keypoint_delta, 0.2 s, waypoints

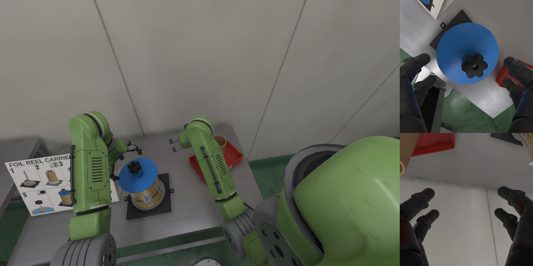R -65 597 484, -26 82 50, -90 -1 -45, 89, tips 19 -53 147, 18 53 147, -18 53 147, -18 -52 147. L -295 583 362, -1 98 17, 55 -14 82, 105, tips 17 61 145, 18 -60 147, -18 -56 147, -18 67 144. Base. Camera 927, 0 75 67, 100 0 0

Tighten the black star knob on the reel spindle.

R498500499503499503496499497t500499500i500500500m500500500r500500500 L472489457449459555520509546t501498501i500500500m500498500r500492503 B500500500
